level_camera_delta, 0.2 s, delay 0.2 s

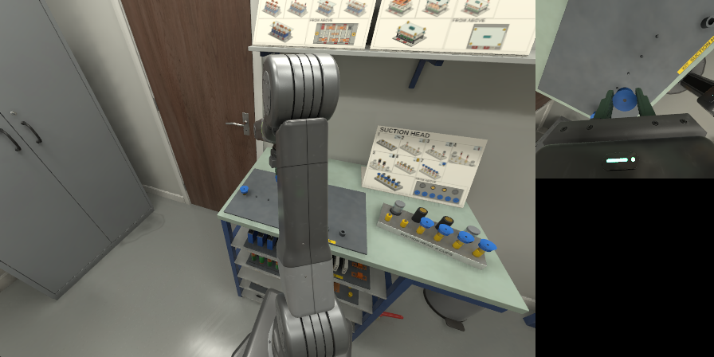R 52 513 631, 0 100 0, 36 0 -93, 38. Base. Camera 1533, 0 63 78, 100 0 0

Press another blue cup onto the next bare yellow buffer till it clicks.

R600496468500506500491
